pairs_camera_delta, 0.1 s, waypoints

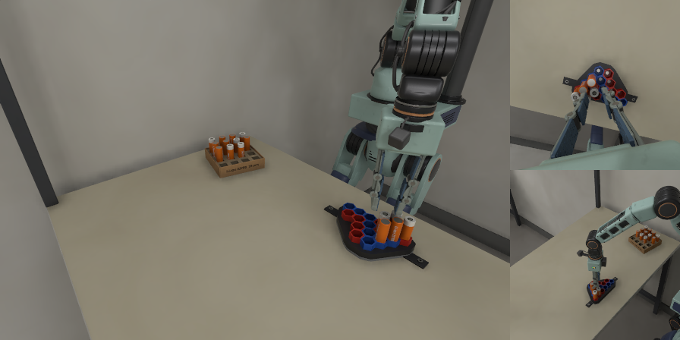R 268 63 596, 0 87 50, -94 -17 29, 32. Base. Camera 462, 0 -87 -50

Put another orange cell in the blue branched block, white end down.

position x=-22 y=-27 z=+7 rotation rx=+0.5 ry=-0.1 rz=-0.1 | base forward=-1 left=+0 turn_left=+0.0
